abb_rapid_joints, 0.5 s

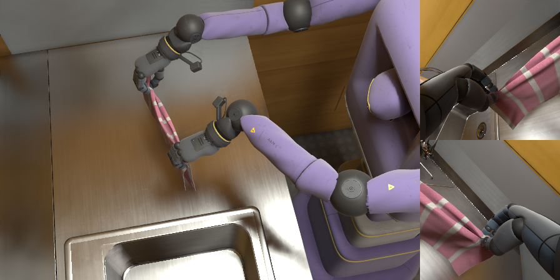R joints 54 17 -24 57 35 -51 -6, 710 -252 149, 26 7 -96, 93 24 27, 0, tips 17 26 105, 26 39 106, 7 39 106. L joints 75 -7 -84 52 19 -74 83, 644 -24 149, 26 6 -96, -94 -23 -26, 0, tips 18 -34 104, 26 -48 106, 7 -48 106. Torso joints 471. Camera 662 502 1262, -7 -45 -89, -98 18 -1
T_ROB_R: MoveAbsJ [54.5,17.2,-23.7,57.3,34.6,-51.0,-5.8], vmax, fine, tool0;
T_ROB_R: g_MoveTo 0.0;
T_ROB_R: Set_thumb [17.3,26.2,104.9];
T_ROB_R: Set_index [26.3,38.8,105.7];
T_ROB_R: Set_middle [7.2,38.8,105.7];
T_ROB_L: MoveAbsJ [74.7,-6.5,-83.9,52.4,19.5,-73.6,82.9], vmax, fine, tool0;
T_ROB_L: g_MoveTo 0.0;
T_ROB_L: Set_thumb [17.7,-34.0,104.3];
T_ROB_L: Set_index [26.3,-48.1,106.1];
T_ROB_L: Set_middle [7.2,-48.1,106.1];
Set_torso [470.8];

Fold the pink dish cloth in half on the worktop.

T_ROB_R: MoveAbsJ [41.9,23.3,-20.6,75.6,33.2,-50.2,-0.9], vmax, fine, tool0;
T_ROB_R: Set_thumb [18.3,39.5,100.8];
T_ROB_R: Set_index [26.3,31.2,100.7];
T_ROB_R: Set_middle [7.2,34.5,103.9];
T_ROB_L: MoveAbsJ [72.9,-4.5,-89.5,65.2,14.5,-82.1,92.3], vmax, fine, tool0;
T_ROB_L: Set_thumb [18.7,-44.9,100.3];
T_ROB_L: Set_index [26.3,-39.2,101.9];
T_ROB_L: Set_middle [7.2,-43.2,103.9];
